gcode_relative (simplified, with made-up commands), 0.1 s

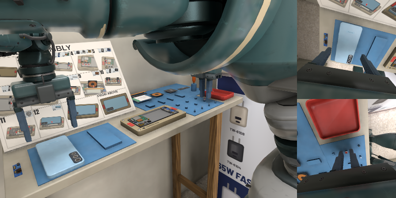R 350 -227 29, -1 0 -100, -100 -2 1, 19. L 362 341 74, 0 0 -100, 1 -100 0, 92. Base. Camera -116 395 271, 77 -56 -31, -60 -80 -6

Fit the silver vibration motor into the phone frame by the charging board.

T1 G91 G1 X0.5 Y-0.5 Z-1.7
